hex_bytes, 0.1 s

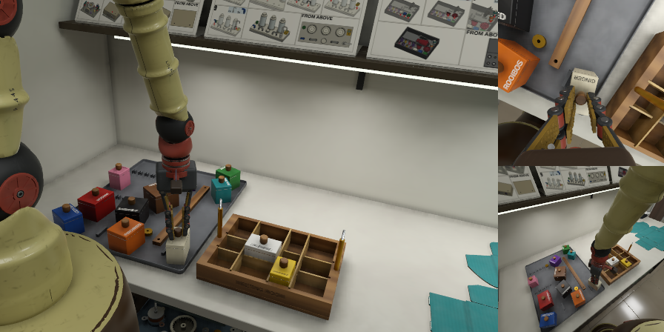R -142 595 816, 0 100 0, 98 0 20, 19. Base. Camera 1545, 3 45 89, 100 -6 0

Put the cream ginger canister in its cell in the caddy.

7FE806764800800800FF7800800800
